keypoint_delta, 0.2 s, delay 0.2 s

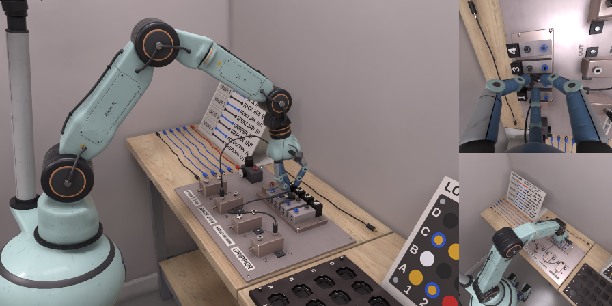R 162 647 1127, 20 98 -4, -97 21 16, 19, tips 0 -18 146, 15 9 147, -15 9 146. Camera 755, -1 44 90, 100 2 0

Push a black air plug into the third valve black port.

R468507503536483498530497497t500500500i500500500m500500500
